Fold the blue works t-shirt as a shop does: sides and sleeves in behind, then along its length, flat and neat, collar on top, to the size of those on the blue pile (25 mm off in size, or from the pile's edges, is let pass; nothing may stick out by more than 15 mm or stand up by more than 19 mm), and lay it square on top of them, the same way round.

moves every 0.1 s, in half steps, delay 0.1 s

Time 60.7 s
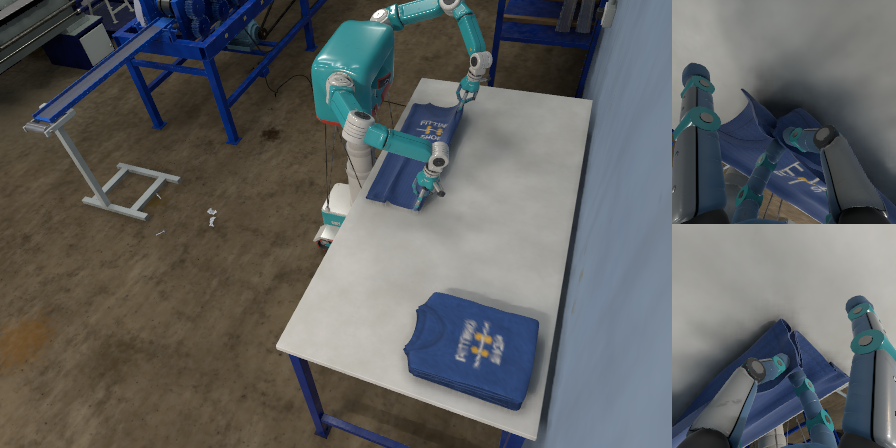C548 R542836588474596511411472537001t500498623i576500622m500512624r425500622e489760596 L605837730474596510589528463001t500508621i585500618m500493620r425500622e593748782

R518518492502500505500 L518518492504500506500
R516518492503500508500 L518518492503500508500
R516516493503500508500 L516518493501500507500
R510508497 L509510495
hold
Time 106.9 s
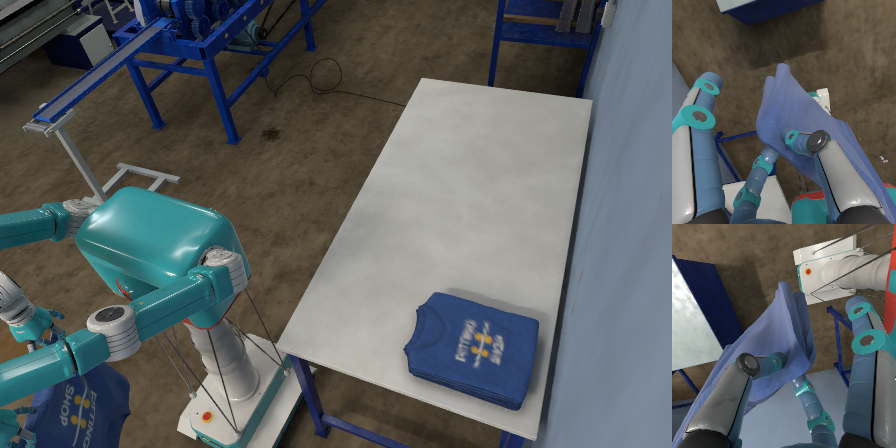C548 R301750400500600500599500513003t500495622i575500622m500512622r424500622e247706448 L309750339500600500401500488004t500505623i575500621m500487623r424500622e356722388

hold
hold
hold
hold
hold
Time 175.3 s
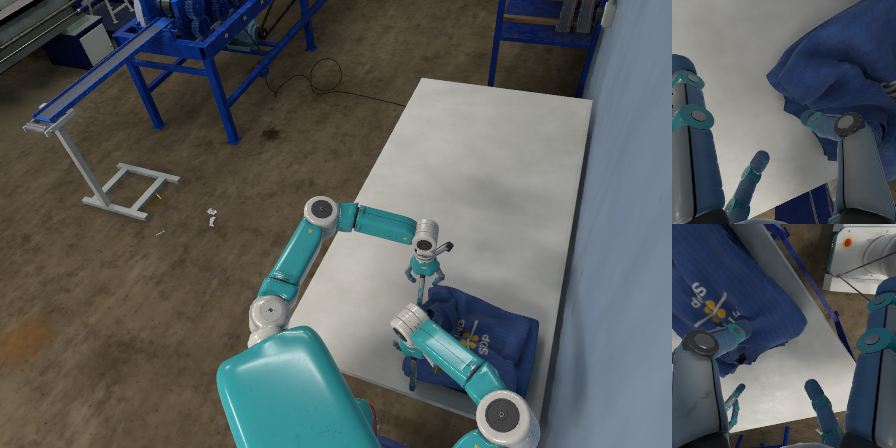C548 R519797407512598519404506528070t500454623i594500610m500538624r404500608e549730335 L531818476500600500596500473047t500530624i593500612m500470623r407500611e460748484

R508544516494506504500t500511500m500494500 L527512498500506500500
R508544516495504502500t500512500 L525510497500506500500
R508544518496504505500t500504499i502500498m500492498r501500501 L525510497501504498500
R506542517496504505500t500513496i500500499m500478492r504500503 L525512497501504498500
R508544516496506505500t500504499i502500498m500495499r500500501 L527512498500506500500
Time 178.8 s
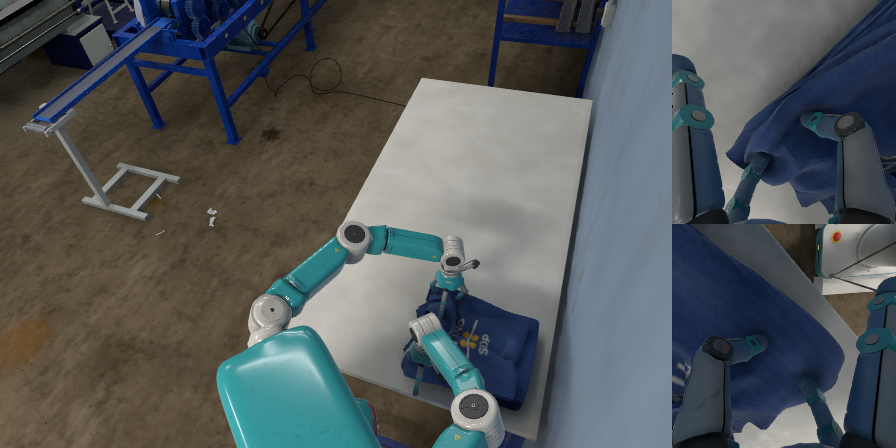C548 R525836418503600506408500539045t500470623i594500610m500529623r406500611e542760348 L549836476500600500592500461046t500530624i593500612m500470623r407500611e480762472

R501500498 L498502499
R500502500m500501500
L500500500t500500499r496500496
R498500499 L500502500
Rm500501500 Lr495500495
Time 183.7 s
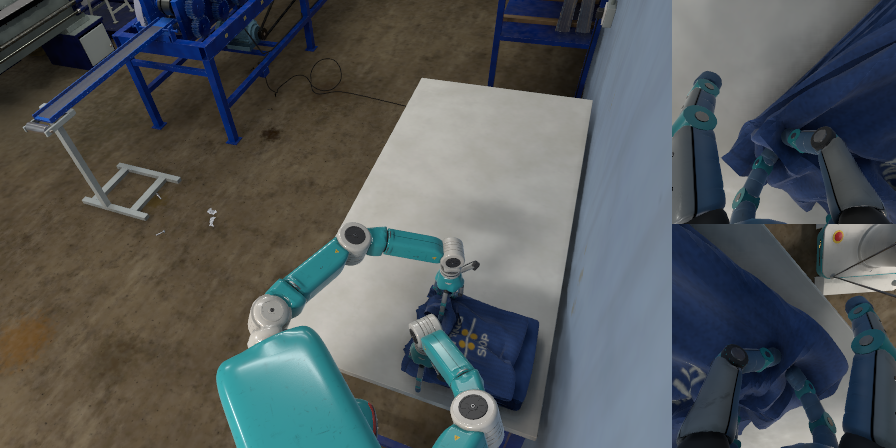C548 R525837418503600506408501539010t500487621i575500622m500511619r422500621e541761348 L549838475500600500592499461004t500506621i576500622m500488621r413500616e480763472

Rt500513493m500484490 Lt500487491m500519488
Rm500484490r502500501 Lt500486491m500520487
Rt500511494m500485491 Li499500500r501500501
R498494499i499500500 L499496502m500519488
R499482497t500511494 L501482503
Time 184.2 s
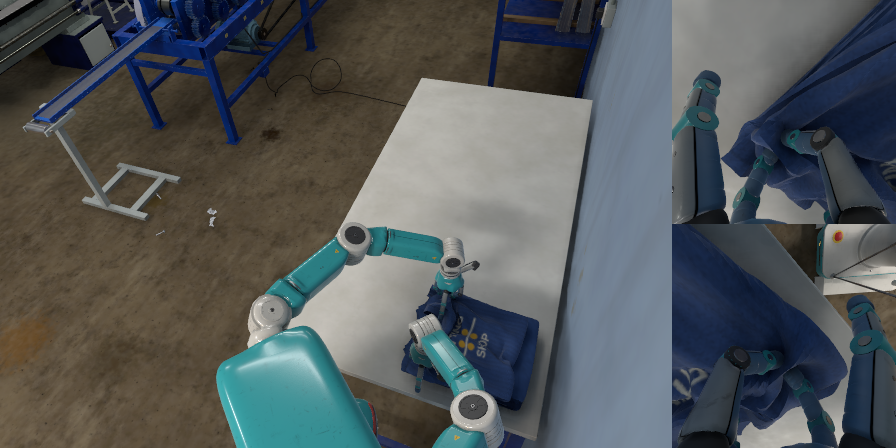C548 R525837418503600506408500539003t500490620i576500622m500507618r421500620e541761348 L549838475500600500592500461002t500505621i577500622m500489620r416500618e480763472

R499470497 L501470503
R499464497t500512493m500485491r503500501 L501462503502498501500
R497464497r502500501 L501460503
R499464497 L502464501
R499464497t500513493m500485490 L502464501
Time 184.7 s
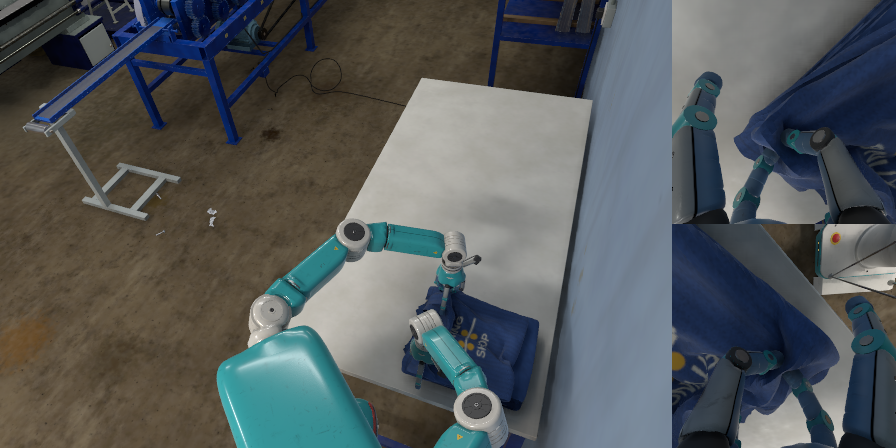C548 R525830417503600506408500539002t500491620i575500622m500507619r425500622e543756347 L550831476500600501592500461002t500505621i576500622m500490620r415500618e480759472

R500464496 L502464501
R500466496 L502464501
R499466497t500513492m500484490 L503462503
R499472497 L501470503
R498484499m500483489
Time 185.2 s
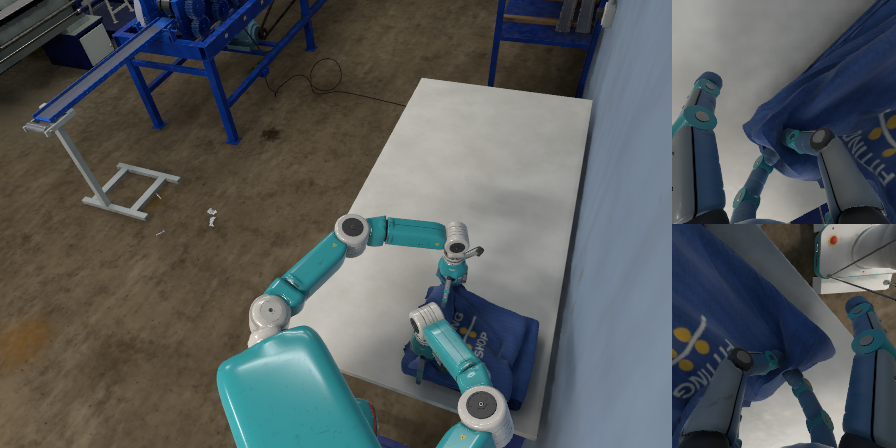C548 R525821417503600506408500539002t500491621i575500622m500507619r425500622e544751346 L551822477500600500592500461002t500505621i576500622m500490620r415500618e480755472

L498494499
hold
hold
hold
hold
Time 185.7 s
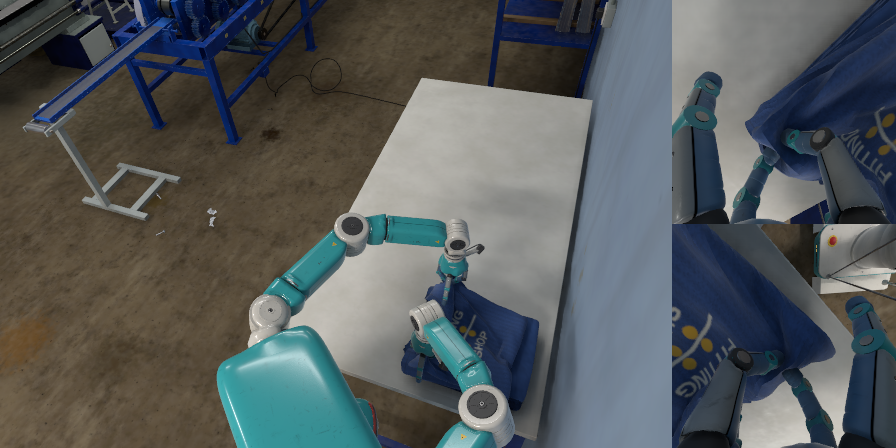C548 R525820417503600506408500539002t500491621i575500622m500507619r425500622e544750346 L551820477500600500592500461002t500505621i576500622m500490620r415500618e480754472

R496498498
hold
hold
hold
R502478496502500501500 L503476499501500498500
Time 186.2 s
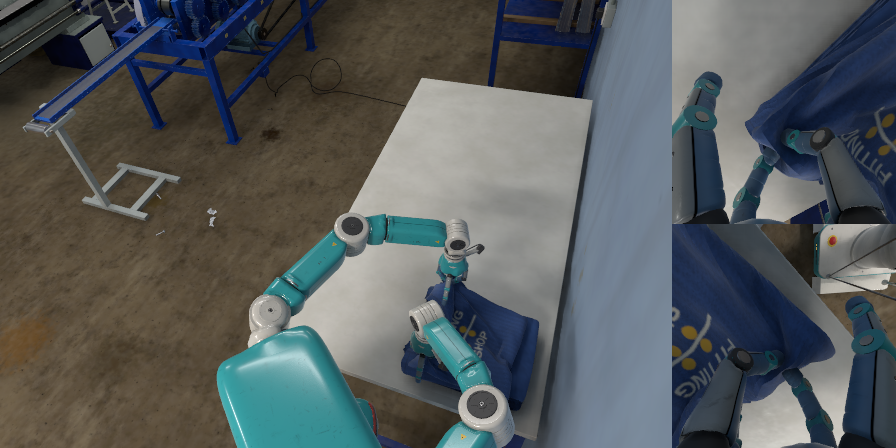C548 R525820417503600506408500539002t500491621i575500622m500507619r425500622e544750346 L551820477500600500592500461002t500505621i576500622m500490620r415500618e480754472

R505458493503500499500 L507456499502500496500
R507448492503500499500 L507448499502500494500
R507450494504500500500 L505450498502500494500
R509450495 L507450499502500494500
R507450494503500499500 L508450497502500494500
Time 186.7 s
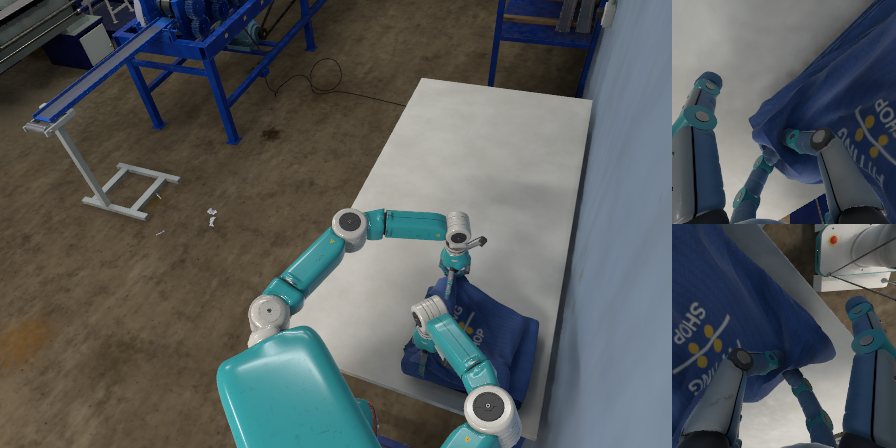C548 R527810416503600509408500539002t500491621i575500622m500507619r425500622e547744343 L553810477503600502592498461002t500505621i576500622m500490620r415500618e479749472

R507452494503500497500 L508450497503500493500
R507452494503500497500 L507450499503500493500
R507450494504500500500 L507450499502500494500
R507450494504500500500 L505450498502500494500
R504450495 L503448499503502493500
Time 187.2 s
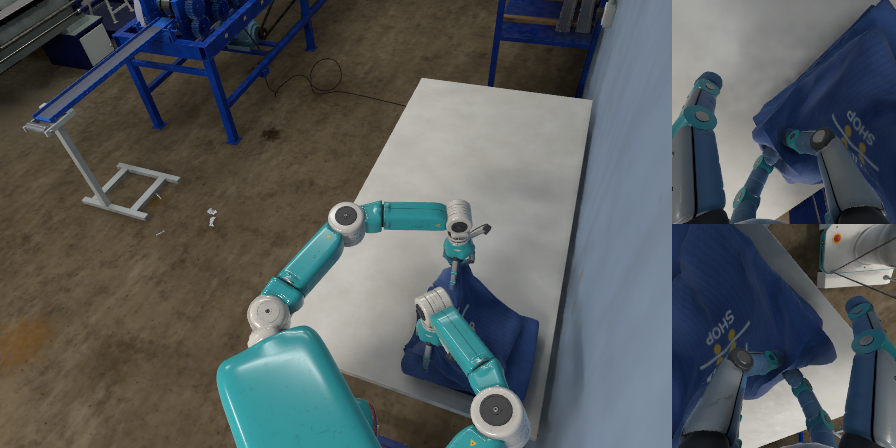C548 R529798414505599512408500539002t500491621i575500622m500507619r425500622e548737339 L556798477509599504592493461002t500505621i576500622m500490620r415500618e478743472

R499448497503500497500 L498448499503502493500
R498448499505500498500 L498448499503500493500
R496448498505500498500 L499448497503500493500
R498448499 L498448499502502494500
R498448499503500497500 L496448500502502494500
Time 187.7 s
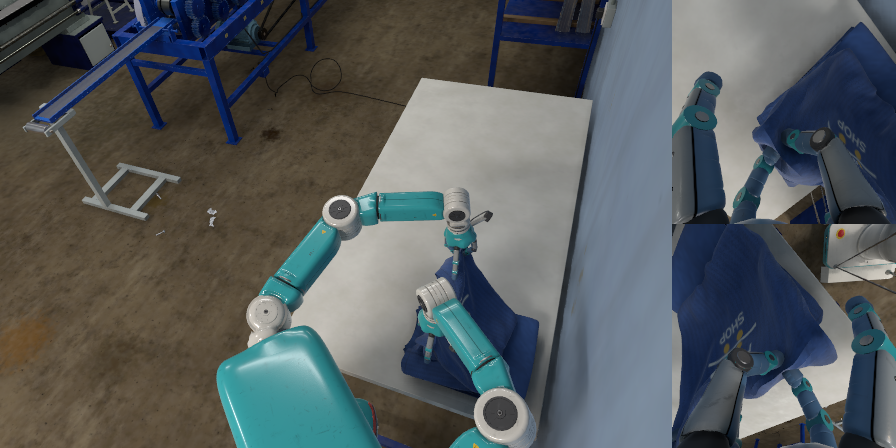C548 R530784414506599516408500539002t500491621i575500622m500507619r425500622e548729336 L557784477516598507591488460002t500505621i576500622m500490620r415500618e476737473

R498450499505500498500 L498448499503500493500
R498448499505500498500 L499448497503500493500
R499448497504500500500 L498448499503500493500
R498448499504500500500 L496448500503500493500
R498448499503500497500 L496448498503502493500
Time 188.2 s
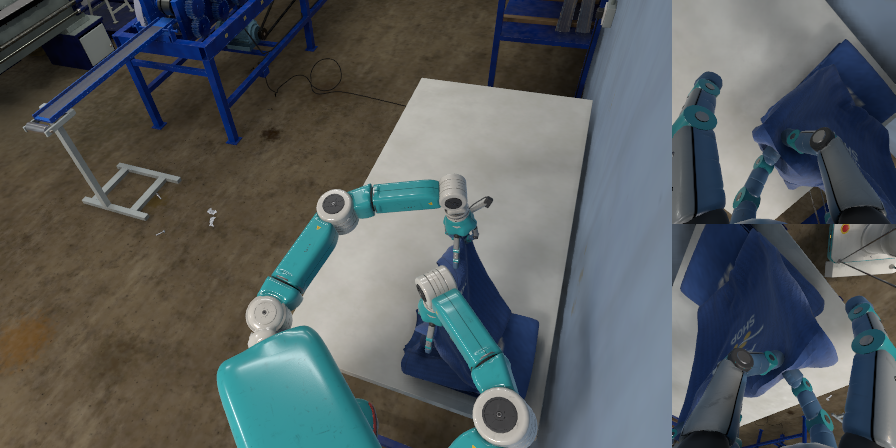C548 R530771414508598520408499539002t500491621i575500622m500507619r425500622e547723334 L557771477522597509590483459002t500505621i576500622m500490620r415500618e473731472

R498450499503500497500 L499450497503502493500
R498468499 L498468499
hold
hold
hold
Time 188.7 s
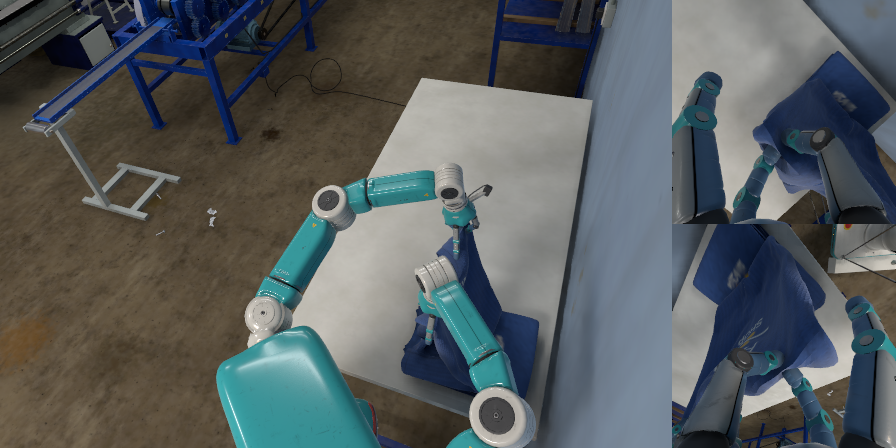C548 R530762414509597522408500539002t500491621i575500622m500507619r425500622e545718333 L556762477527596510589480458002t500505621i576500622m500490620r415500618e472727472

R497496497
hold
L497496497
hold
hold
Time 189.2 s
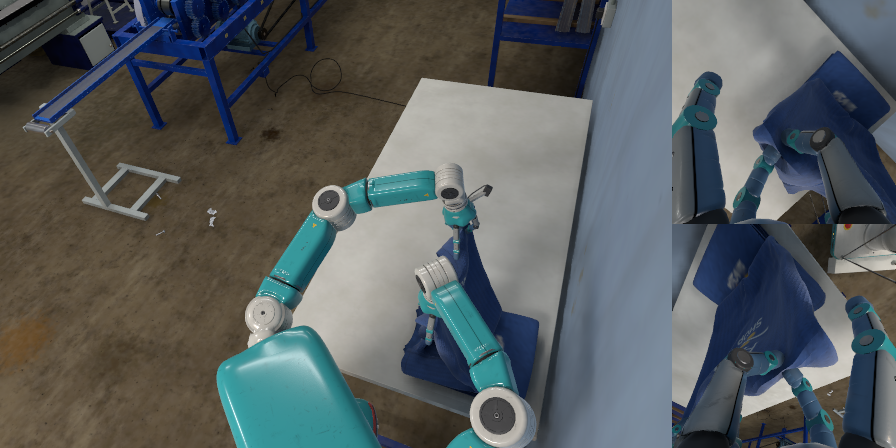C548 R530762414509597522408500539002t500491621i575500622m500507619r425500622e545718333 L556762477527596510589480458002t500505621i576500622m500490620r415500618e472727472

hold
hold
hold
hold
hold
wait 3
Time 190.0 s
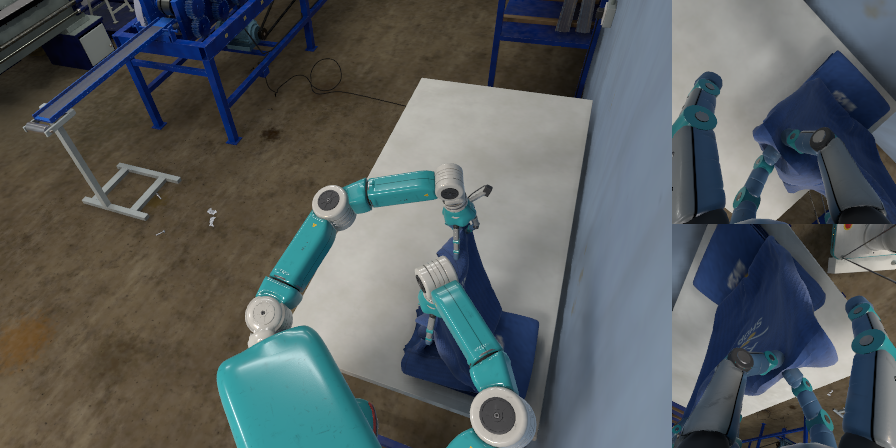C548 R530762414509597522408500539002t500491621i575500622m500507619r425500622e545718333 L556762477527596510589480458002t500505621i576500622m500490620r415500618e472727472

R498494499 L498494499
R498488499e501492498 L498486499e500490500
R498476499e501480498 L498476499e500480500
R496466498e499468497 L496466498e500474500
R496458498e496460498 L496458498e500468500
R498450499e496454498 L498448499e503462497
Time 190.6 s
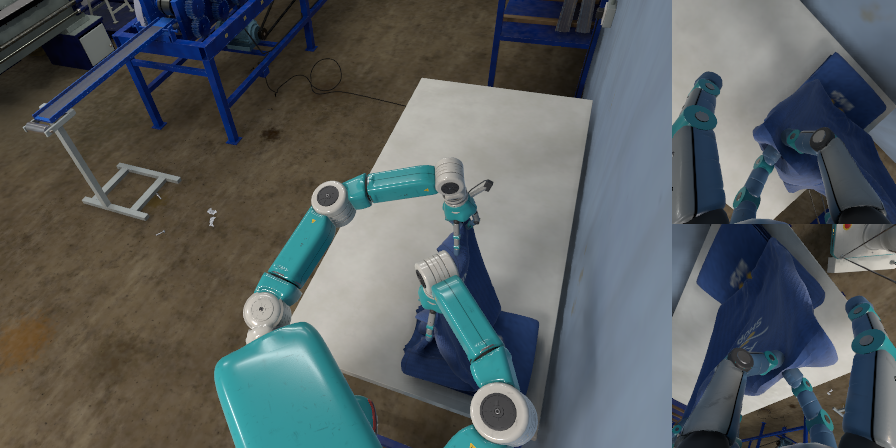C548 R530756414509597522408500539002t500491621i575500622m500507619r425500622e545714333 L556756477526596511589480458002t500505621i576500622m500490620r415500618e472724472

R498446499e496450498 L499444497e503458497
R498448499e496452498 L499448497e501458498
R498450499e499454497 L498450499e501458498
R498454499e499456497 L498452499e500460500
R499456497e501456498 L498454499e500460500
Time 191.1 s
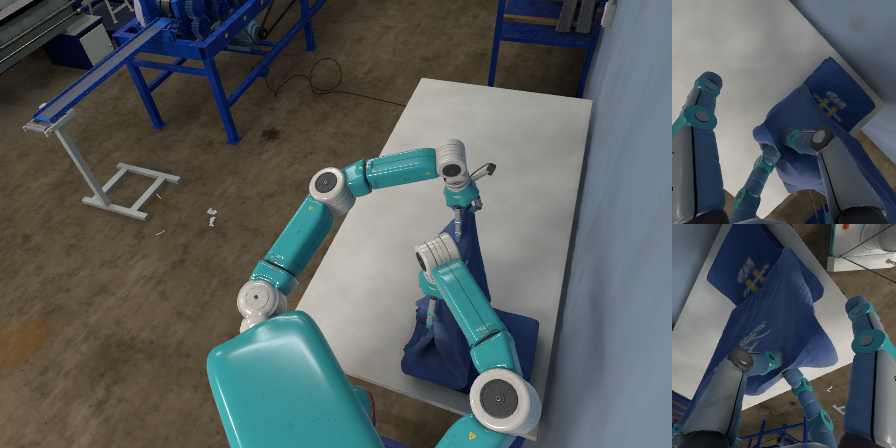C548 R530743414509597522408500539002t500491621i575500622m500507619r425500622e544701332 L556742477527596510589480458002t500505621i576500622m500490620r415500618e473712471

R497454497e501456498 L498456499e500460500
R496452498e499456497 L496454498e500460500
R498454499e498458499 L496454498e500462500
R498458499e501460498 L498456499e500464500
R498458499e501458498 L499458497e500462500
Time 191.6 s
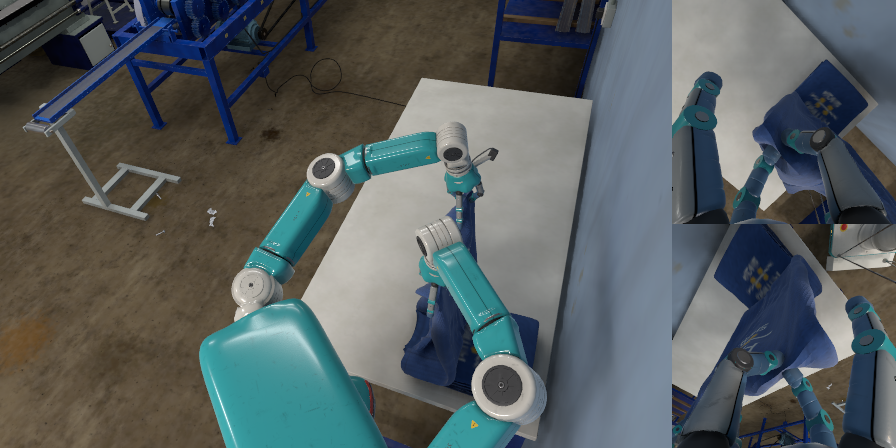C548 R530731414509597522408500539002t500491621i575500622m500507619r425500622e543689332 L556731477526596510589480458002t500505621i576500622m500490620r415500618e473701471

R498456499e501456498 L499454497e500460500
R496452498e499456497 L498450499e500458500
R496452498e501456498 L496452498e500460500
R498454499e501456498 L496454498e500460500
R498456499e501456498 L498456499e500460500
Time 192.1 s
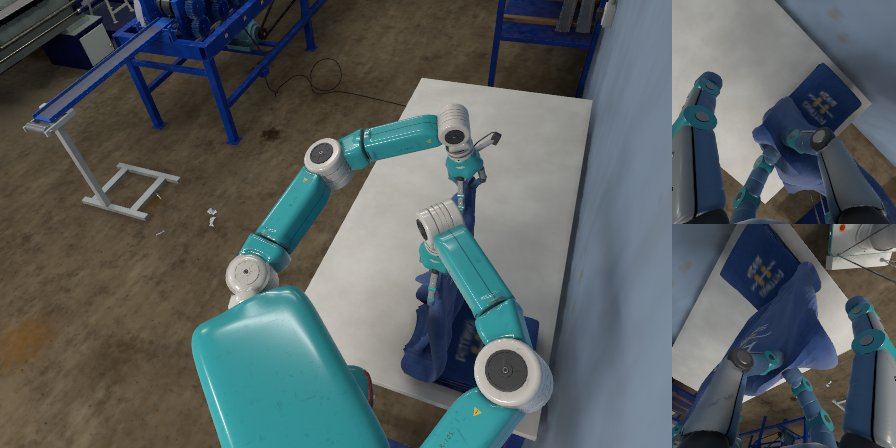C548 R530719414509597522408500539002t500491621i575500622m500507619r425500622e543677332 L556719477527596510589480458002t500505621i576500622m500490620r415500618e473690471

R498458499e501458498 L498458499e500462500
R498462499e501460498 L498462499e499466502
R496472498e503468499 L496472498e498474504
R496484498e501482498 L497484497
L498492499
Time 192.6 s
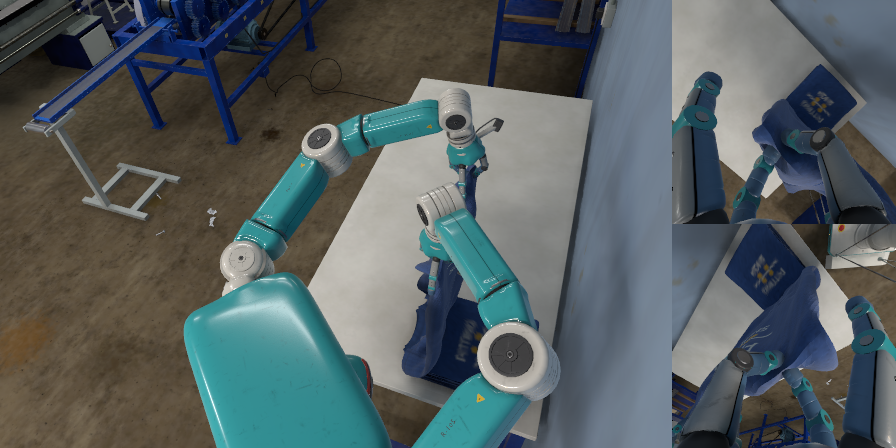C548 R530711414509597522408500539002t500491621i575500622m500507619r425500622e543666332 L556710477526596510589480458002t500505621i576500622m500490620r415500618e473680472

hold
hold
hold
hold
hold
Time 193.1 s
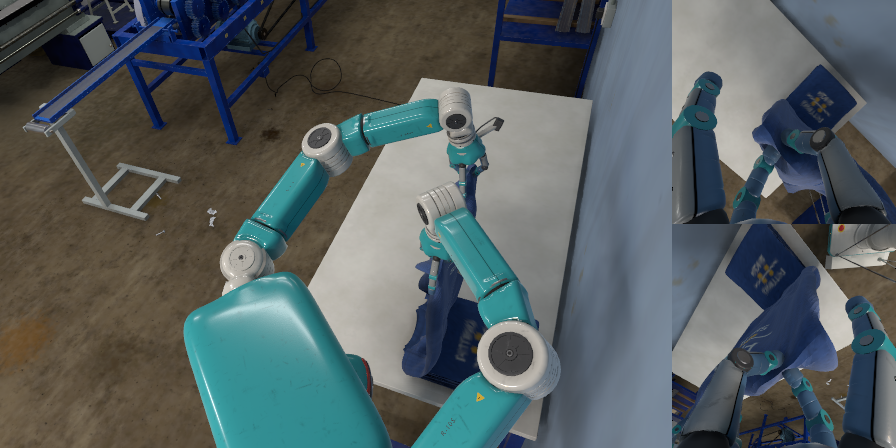C548 R530711414509597522408500539002t500491621i575500622m500507619r425500622e543665332 L556710477526596510589480458002t500505621i576500622m500490620r415500618e473680472

hold
hold
hold
R497496497
hold
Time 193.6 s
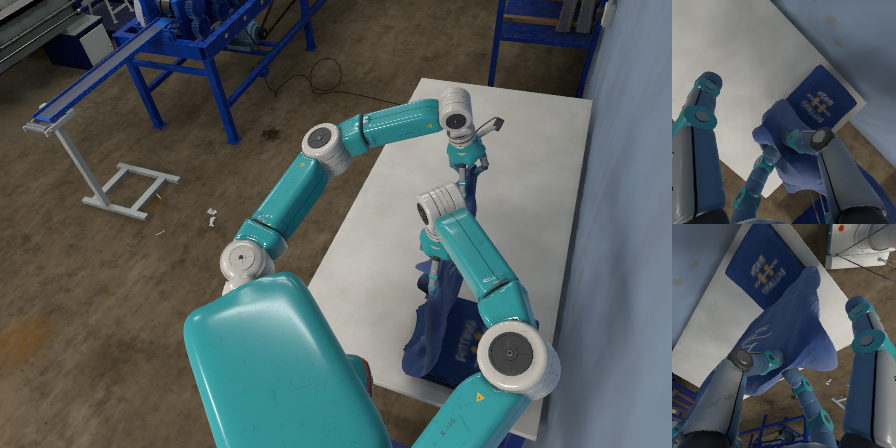C548 R530711414509597522408500539002t500491621i575500622m500507619r425500622e543665332 L557710477526596510589480458002t500505621i576500622m500490620r415500618e473680472

hold
R491476501504498502500 L491476501503500497500
R483454504507498503500 L483456504505500493500
R479444504507498503500 L477444504505500493500
R479446504506498500500 L477446504505502493500
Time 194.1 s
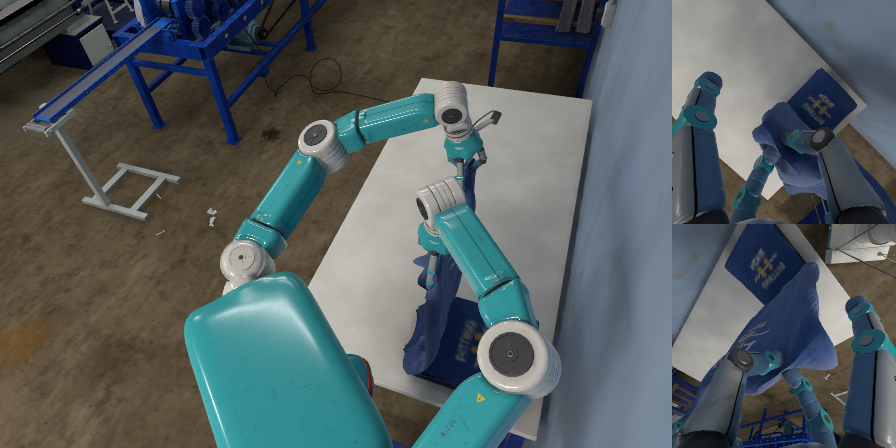C548 R528705415507597525407497538002t500491621i575500622m500507619r425500622e543664331 L555705478529595513588479458002t500505621i576500622m500490620r415500618e471678472

R481448505506498500500 L481448505505502493500
R483448506507498503500 L483450506505500493500
R483448504507498503500 L481448505506500496500
R481450503507500503500t500514492 L481450503506502496500
R487466501 L487466501
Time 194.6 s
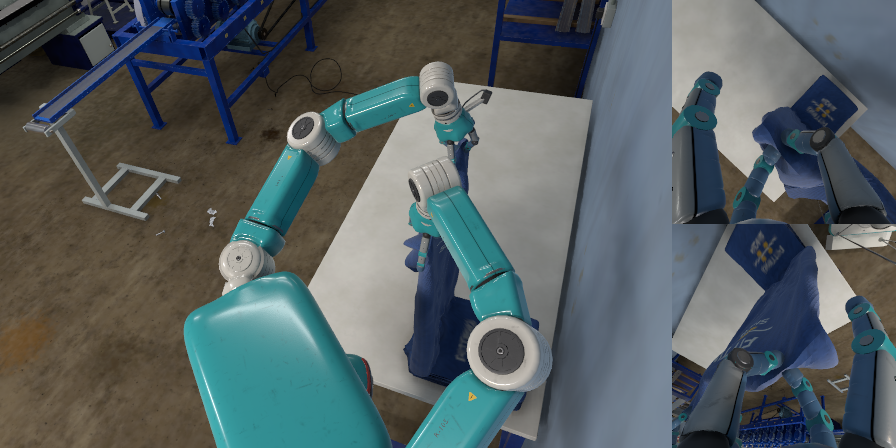C548 R524691416505595531407493536002t500491621i575500622m500507619r425500622e539659331 L550691479534592517586476456002t500505621i576500622m500490620r415500618e466672473

Rt500514491 L494486500501500498500
Rm500482488
R500496500
hold
hold
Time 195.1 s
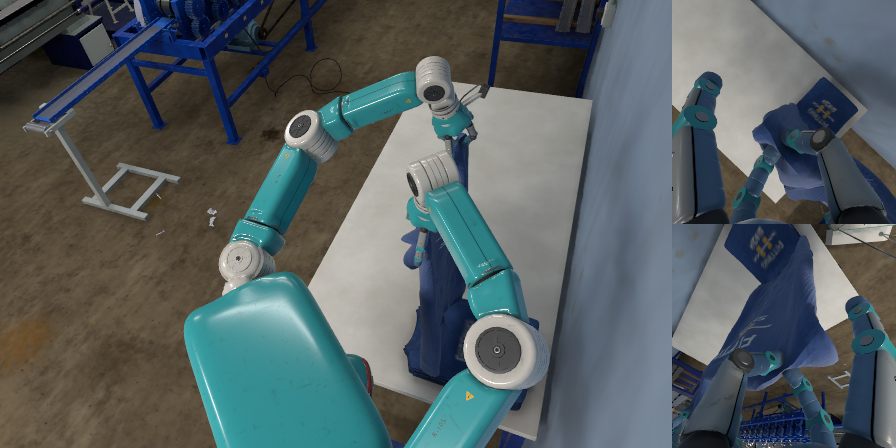C548 R523689417504595532407492536002t500491621i575500622m500507620r425500622e538657331 L549689480535592517586476455002t500505621i576500622m500490620r415500618e465671473

R495494496 L494494498
R495494496
hold
hold
hold
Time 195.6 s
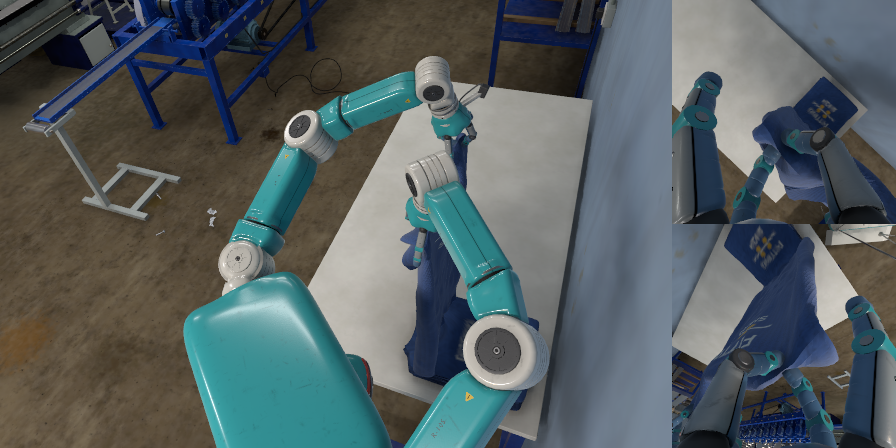C548 R522689416504595532407492536002t500491621i575500622m500507620r425500622e538657331 L549689479535592517586476455002t500505621i576500622m500490620r415500618e465671473

hold
hold
hold
hold
hold
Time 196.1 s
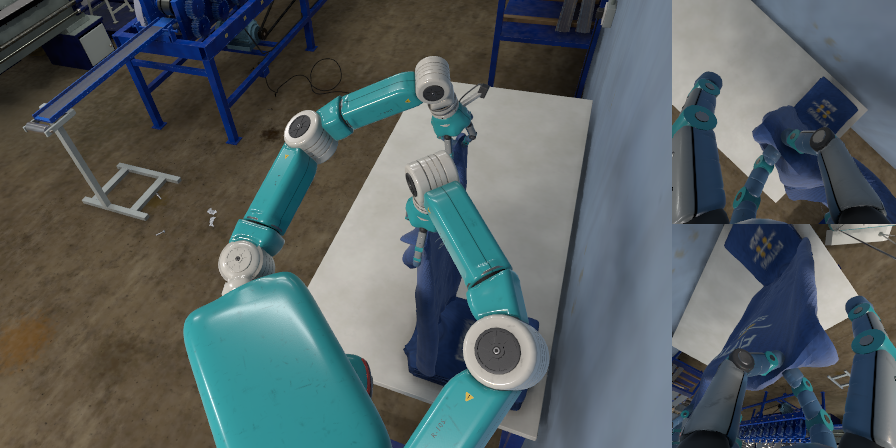C548 R522689416504595532407492536002t500491621i575500622m500507620r425500622e538657331 L549689479535592517586476455002t500505621i576500622m500490620r415500618e465671473

hold
hold
hold
hold
hold
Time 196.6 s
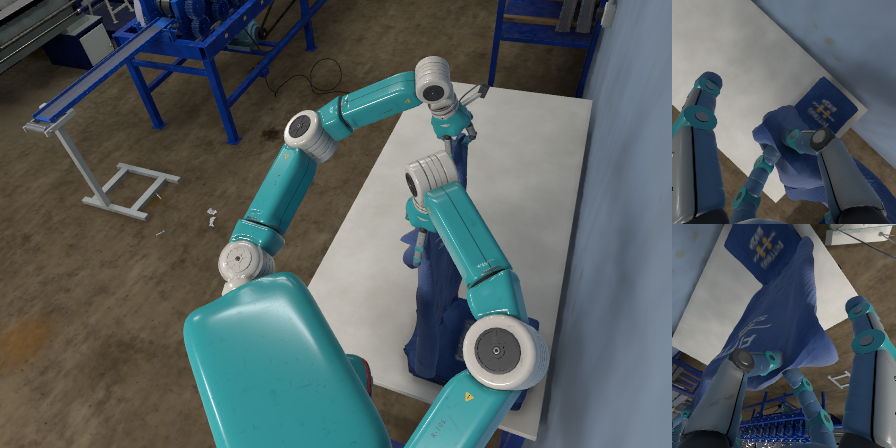C548 R522689416504595532407492536002t500491621i575500622m500507620r425500622e538657331 L549689479535592517586476455002t500505621i576500622m500490620r415500618e465671473

hold
hold
hold
hold
hold
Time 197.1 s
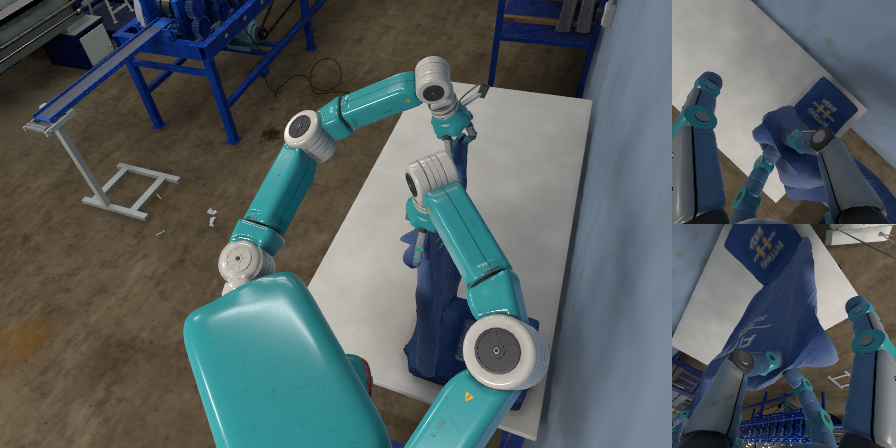C548 R522689416504595532407492536002t500491621i575500622m500507620r425500622e538657331 L549689479535592517586476455002t500505621i576500622m500490620r415500618e465671473

hold
hold
hold
hold
hold
hold
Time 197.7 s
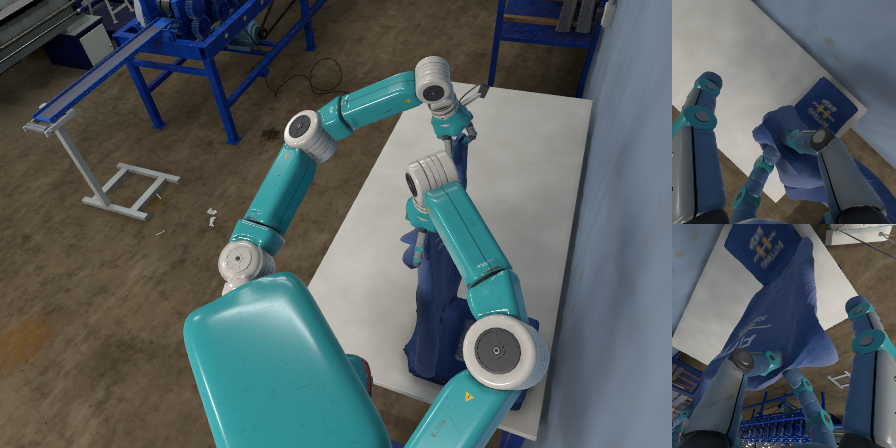C548 R522689416504595532407492536002t500491621i575500622m500507620r425500622e538657331 L549689479535592517586476455002t500505621i576500622m500490620r415500618e465671473

hold
hold
hold
B500500501
B501500507
B502500517
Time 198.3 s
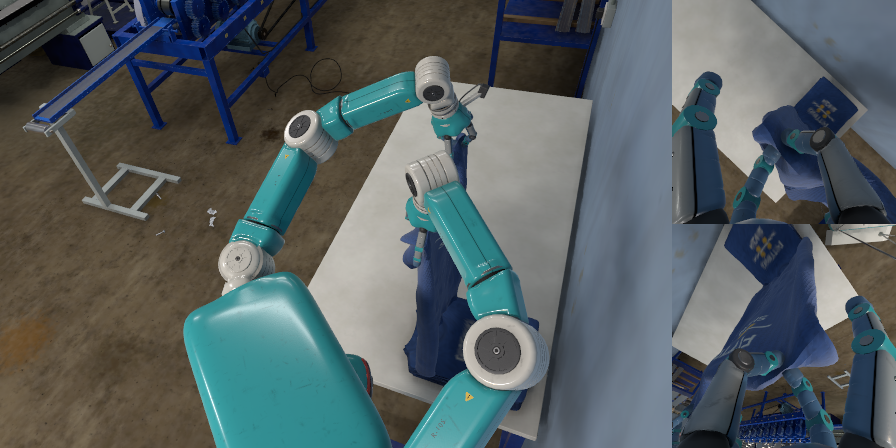C548 R522689416504595532407492536002t500491621i575500622m500507620r425500622e538657331 L549689480535592518586476455002t500505621i576500622m500490620r415500618e465671473

B502500530
R493496501 L494496500 B503501540
R493496501500498500500 B504503547
L497496501 B505505553
L501498503 B506506561
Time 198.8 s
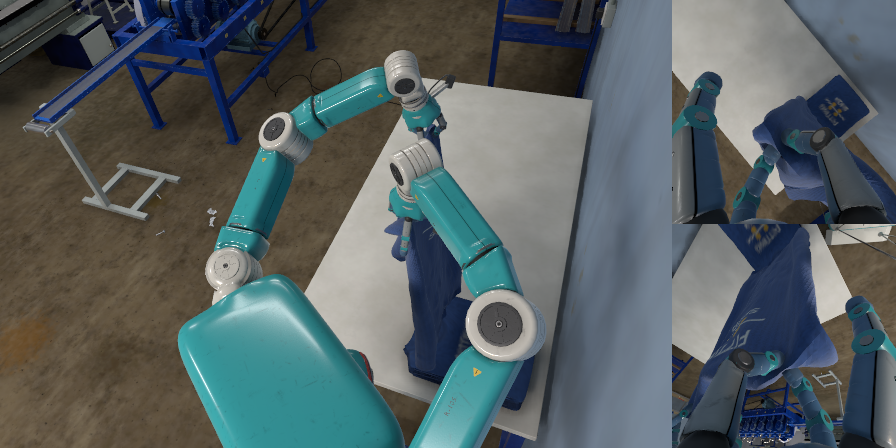C548 R513688425499595533403492522002t500491621i575500622m500507620r425500622e540657341 L531689491533592522591475468002t500505621i576500622m500490620r415500618e452671473

B507508566
L496496500 B507511565
R496496498 B507514561
Rt500514491 B506517560
B505519561
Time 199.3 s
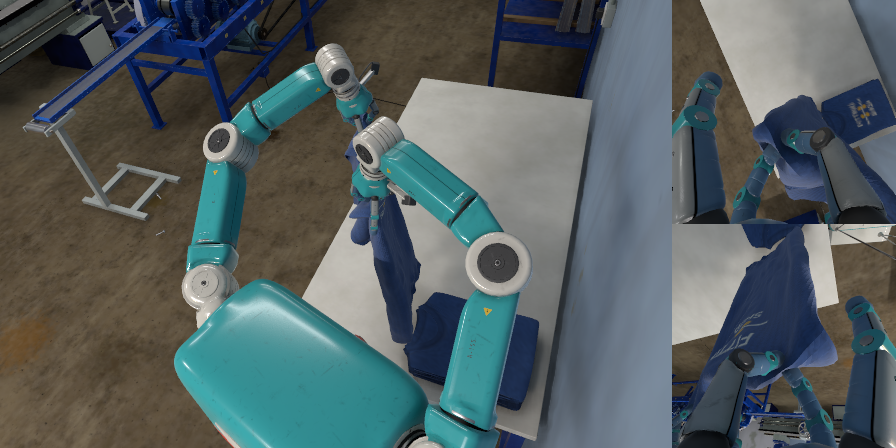C548 R493689441490595531401492493002t500492621i575500622m500507620r425500622e544657367 L491689509525592531597475496002t500505621i576500622m500490620r415500618e421671468

R496496498 B505522556
B504525550
B503528545
B503531539
R501496498 B502533531
